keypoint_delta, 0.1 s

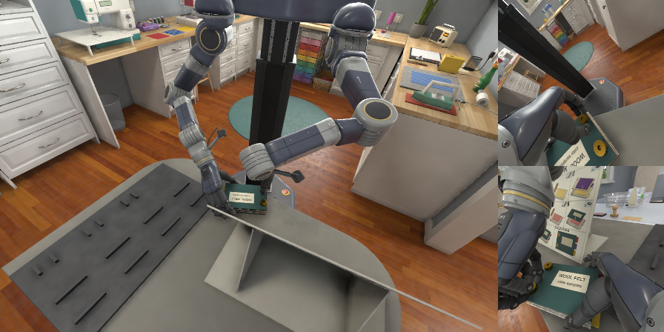R -5 573 457, 69 72 -9, -7 -7 -100, 96, tips 13 -15 121, 21 116 118, 2 93 125, -12 117 116, -28 114 95. L 92 555 486, 0 100 0, -30 0 -95, 21, tips 16 -29 124, 23 -64 124, 6 -66 124, -10 -43 56, -22 -42 51. Base. Camera 597, 5 69 73, 100 -7 0

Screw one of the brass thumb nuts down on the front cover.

R500500500500500493501501506t500504501i500500501m500498500r500500500l500500500 L499500499521499487481499514t500507501i500495501m500495501r500502506l500501503 B500500500
